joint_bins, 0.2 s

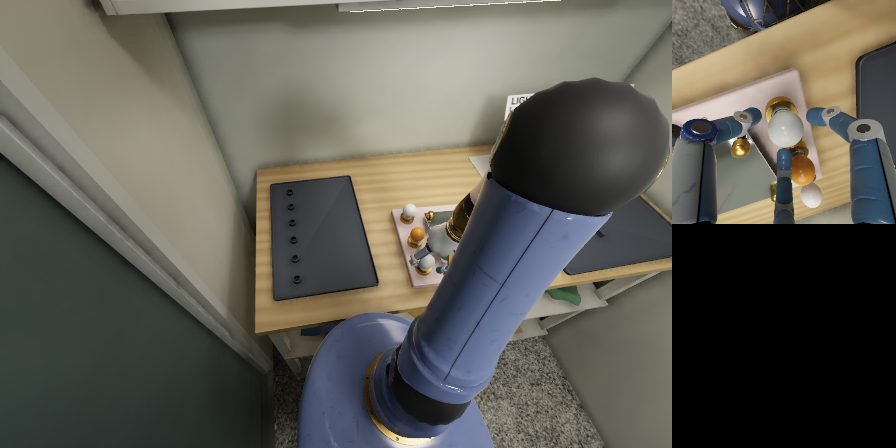R joints 23 11 -14 137 24 32 -98, 336 -146 71, 13 12 -98, 75 64 18, 55, tips 0 -35 147, 31 18 146, -30 18 146. Torso joints 531. Base. Camera 13 140 706, 59 -9 -80, -15 -99 0

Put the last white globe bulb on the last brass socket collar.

127 127 128 128 126 130 130 99 128 128 128 128 128 128 128 128 128 128 128 128 128
